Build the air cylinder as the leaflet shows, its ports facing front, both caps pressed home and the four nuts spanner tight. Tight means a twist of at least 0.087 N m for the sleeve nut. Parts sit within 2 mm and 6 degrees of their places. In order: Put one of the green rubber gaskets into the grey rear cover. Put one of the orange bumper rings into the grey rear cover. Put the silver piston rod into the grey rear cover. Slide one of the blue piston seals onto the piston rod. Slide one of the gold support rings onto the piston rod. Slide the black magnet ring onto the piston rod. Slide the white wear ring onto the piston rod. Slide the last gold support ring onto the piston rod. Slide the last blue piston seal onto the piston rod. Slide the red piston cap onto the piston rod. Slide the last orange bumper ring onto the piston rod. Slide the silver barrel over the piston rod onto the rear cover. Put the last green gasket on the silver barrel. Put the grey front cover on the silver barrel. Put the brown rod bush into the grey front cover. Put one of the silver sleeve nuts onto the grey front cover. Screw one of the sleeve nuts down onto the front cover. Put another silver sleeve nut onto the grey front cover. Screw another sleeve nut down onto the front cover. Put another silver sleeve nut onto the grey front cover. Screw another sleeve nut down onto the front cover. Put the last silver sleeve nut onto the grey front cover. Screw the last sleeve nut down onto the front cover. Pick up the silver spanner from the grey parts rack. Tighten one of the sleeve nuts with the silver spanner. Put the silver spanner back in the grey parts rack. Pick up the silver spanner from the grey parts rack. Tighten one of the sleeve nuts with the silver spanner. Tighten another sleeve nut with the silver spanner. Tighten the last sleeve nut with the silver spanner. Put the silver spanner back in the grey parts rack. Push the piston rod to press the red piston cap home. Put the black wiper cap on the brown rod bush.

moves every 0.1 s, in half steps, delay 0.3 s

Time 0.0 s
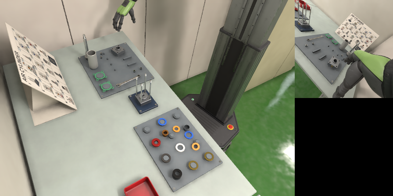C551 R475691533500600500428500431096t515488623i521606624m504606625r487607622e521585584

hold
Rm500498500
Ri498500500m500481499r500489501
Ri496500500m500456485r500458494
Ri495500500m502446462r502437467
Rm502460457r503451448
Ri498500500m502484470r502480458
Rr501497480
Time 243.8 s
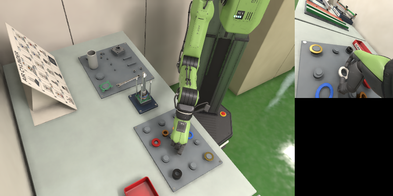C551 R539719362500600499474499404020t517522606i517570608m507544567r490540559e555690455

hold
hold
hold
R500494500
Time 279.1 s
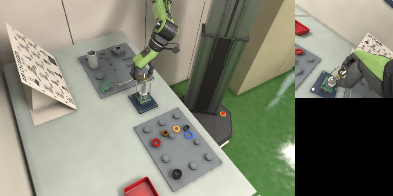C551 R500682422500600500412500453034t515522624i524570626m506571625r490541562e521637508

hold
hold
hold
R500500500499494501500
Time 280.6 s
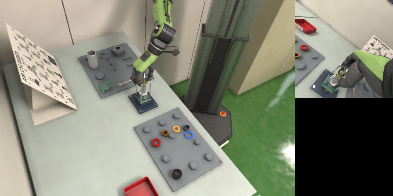C551 R500687422499600499417499444034t515522624i524570626m506571625r490541562e522637511

Rt499500500i500499500m500499500
Rt500498500i500502500m500502500
Rt500497500i500503500m500503500
Ri500503500m500503500
Rt500499500i500503500r500500501
Rr500499503
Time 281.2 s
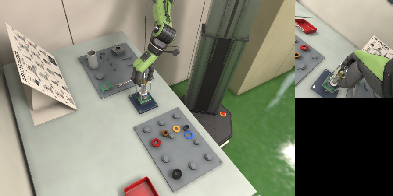C551 R500687422499600499417499444036t515520625i524571626m507572625r490541562e522637511

Ri500501500r500499503
Rr500500503
Rt500501500
Rr500500501
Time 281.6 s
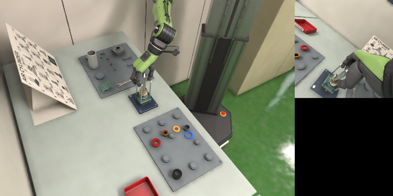C551 R500687422499600499417499444041t515519625i524574626m507574625r490541563e522637511

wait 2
R500488500500504500500
R500474500500510500500
R500456500500516500500
R503444500500520500500
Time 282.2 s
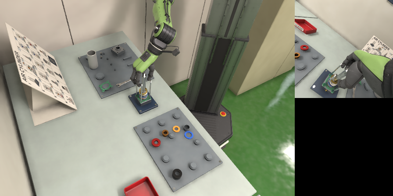C551 R500687422499600499417499444040t515519625i524575626m507574625r490540566e522637511

R506436500499520501500
R503436500497516503500
R489444498496508507500
R470456495498502511500
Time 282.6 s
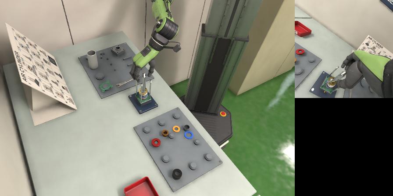C551 R501677422499600499411498455040t515519625i524575626m507574625r490540566e519636508

R450480487499504510500
R438504482502510507500
R438528482504514501500
R445542486505518497500
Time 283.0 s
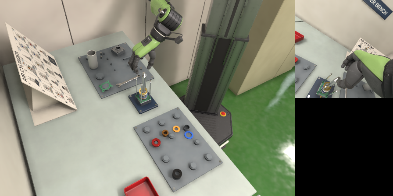C551 R497666421493600497409492460040t515519625i524575626m507574625r490540566e514632505

R454552488507520493500
R457558491508520491500
R461562492507520490500
R464564492508522488500
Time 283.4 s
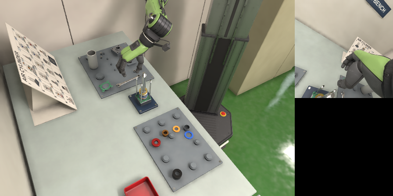C551 R484673418493600501405494470040t515519625i524575626m507574625r490540566e514633498

R471562493508520488500
R476556494507518490500
R482542500505514491500
R486526501504510496500
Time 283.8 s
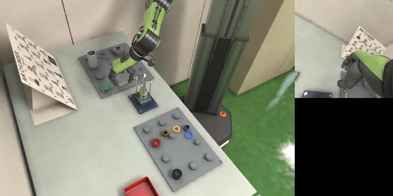C551 R477686416502600508401503485040t515519625i524575626m507574625r490540566e518636488

R493512502503504497500
hold
hold
hold
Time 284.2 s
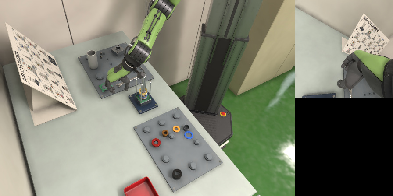C551 R474694415508599511401509494040t515519625i524575626m507574625r490540566e519636482

Rt500498500i500503500m500501500
R500500500t500485501i500517499m500510500r500500506
Rt500465496i499537492m499528497r498509529
Rt500454486i498545484m498544488r497547548
Rt500462482i497532486m498540485r496581533
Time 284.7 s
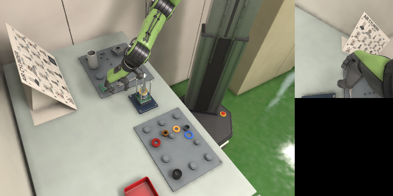C551 R474695415509599511401509494043t515518625i524577626m507575625r490540566e519636482

Rt500478485i498519488m498524489r496578506
Rm499513492r502544490
Rt500497497i500504497r502516492
Rr502505497
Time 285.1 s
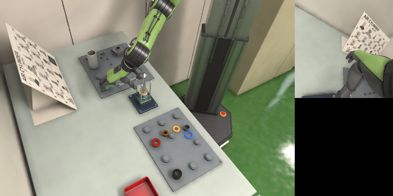C551 R474695415509599511401509494096t515469611i521624611m505622613r486602616e519636482

R500504500
R500516500e500516500
R500534500e500534500
R500548500e501546499
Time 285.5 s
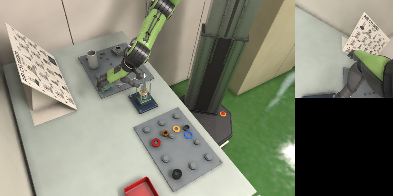C551 R474695415509599511401509494096t515464607i521630607m504630608r487630605e519636482

R501554499e501546499
R501552499e501546499
R501542499e500544500
R500526500e497538503
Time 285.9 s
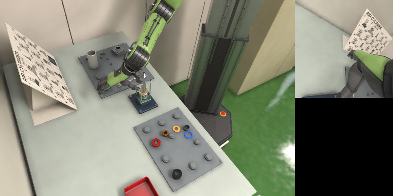C551 R474703416509599511401510494096t515464606i521630607m504630608r487631605e519644482

hold
hold
hold
hold
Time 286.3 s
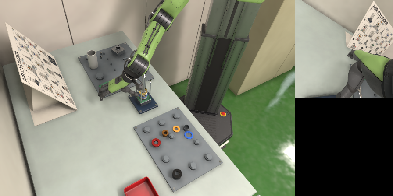C551 R474710415509599511401509494096t515464606i521630607m504630608r487631605e519651482

hold
R504502501
R507502501
R509502502
R506500503
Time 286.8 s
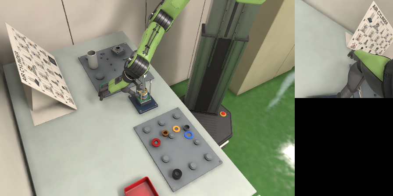C551 R474710415509599511401509494096t515464606i521630607m504630608r487631605e519651482

R504500504
R502500504
hold
hold
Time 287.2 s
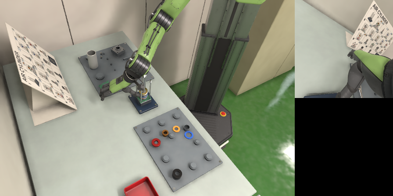C551 R475710416509599511401510494096t515464606i521630607m504630608r487631605e519652483

hold
R497498500
R496496499
R491494498
R489496498501500501500
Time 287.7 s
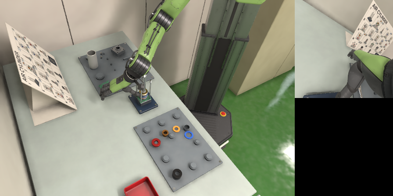C551 R475710416509599511401510494096t515464606i521630607m504630608r487631605e519652483

hold
R499498499
hold
hold
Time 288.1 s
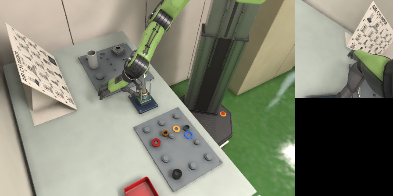C551 R473710416508599512401509494096t515464606i521630607m504630608r487631605e518651482

R500498500
R500490500e500490503
R500474500e500474503
R500458500e499460501
R501448501e497456503
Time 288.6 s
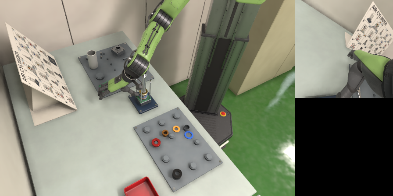C551 R473709416508599512401509494096t515464606i521630607m504630608r487631605e518650482

R501448501e497456503
R500454500e499456501
R499464499499500499500e501456499
R500480500e503470500
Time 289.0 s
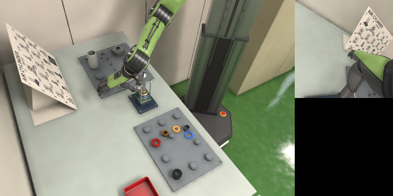C551 R473700416508599512401509494096t515464606i521630607m504630608r487631605e518642482

hold
hold
hold
hold
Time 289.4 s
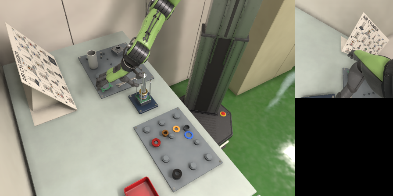C551 R473694416508599511401509494096t515464606i521630607m504630608r487631605e519635482

hold
R500498500t500501501i499498502m500497502
Rt500506506i497492508m500475508r500489506
Rt501514512i496485513m500435498r500445508
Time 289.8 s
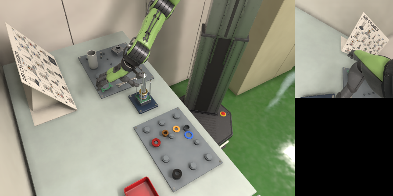C551 R473694416508599511401509494096t515464606i521630607m504630608r487631605e519635482

Rt499519513i496481513m501426476r502417481
Rt501517510i497483509m502446461r502430456
Rt502511505m502478471r504468459
Rt501505502r501493481
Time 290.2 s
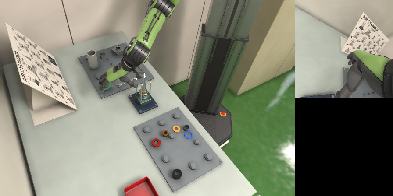C551 R473694416508599511401509494096t515473615i517620617m504581613r487592615e518635482

Rt499502501m501498495r500499494
Rr500500496
Rm500499498
Rt500502501i500498501
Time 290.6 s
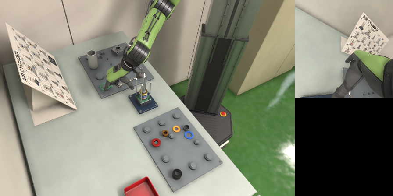C551 R473694416508599511401509494073t516488623i515606624m506544576r490540570e518635482

R502496491497498500500
R506494478494494500500t500501500
R513490461492486500500t500503501i500498501r500500499
R524488449490480499500t500506501i500496501m500500498r500500498
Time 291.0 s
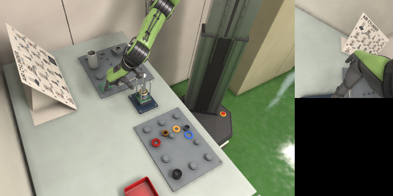C551 R473694415508599511401509494070t515489623i515604624m506543575r490541567e518635482

R539488444489476498500t500505501m499500500r500499500
R552492445489474498500t500504501i500497501m500500499r500500499
R564496450490472496500t500499500i499500500m500500501r500500501
R568496454490472496500t500501500i500498500
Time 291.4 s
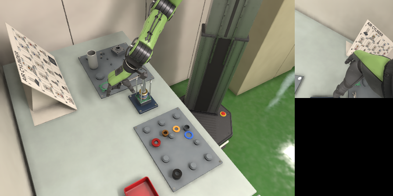C551 R478692406508600505402509481062t515495625i515599626m506544573r490540565e521636480

R573498458491474495500t500498499i500502499
R576498461491474495500t500503499i500498499
R577498462493474496500t500504500i500497499
R579498466493474496500t500505500i500495499
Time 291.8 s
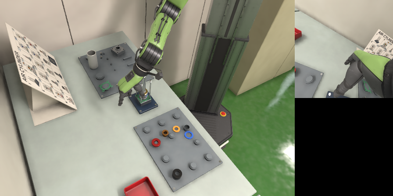C551 R492691396510599500408509461059t515495625i515595627m506543574r490540566e527640478

R579498469493474496500t500505500i500497498
R581498470490474496500t500504500i500501499
R581498470490476496500t500504498i500497495
R581496473490476496500t500505496i500497497
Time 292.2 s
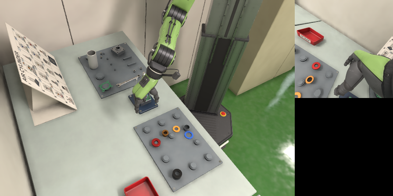C551 R507690389513599497418509444051t515501625i515590626m506543574r490540566e535643477

R582494474490476496500t500504500i500496499m500500498r500500498
R582492474490478496500t499500500i500497494m501500500r500500499
R584492476490478496500t500502494i500496492m500500501r500499500
R582492477490478496500t500503493i500498492m500500501r500500501
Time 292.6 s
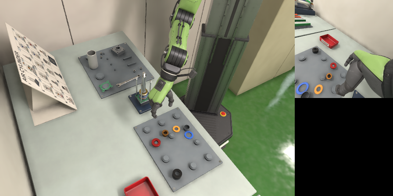C551 R524689383517598492429506430044t516506622i515587623m506544574r490540566e544647477

R578492479490480496500t500503493i500497493
R574490480490484496500t500504492i501496493
R562492485493486496500t500505492i501496494
R545494489494490497500t500505493i500498497
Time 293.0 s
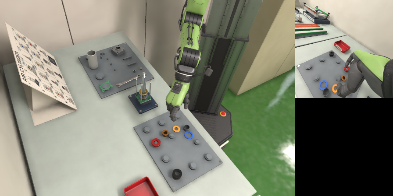C551 R540687378520597488441502419038t515510616i515582613m506543574r490540566e555649476

R527498494496494499500t500501500i500499499
Rt500500499
R503500500t500501498
hold
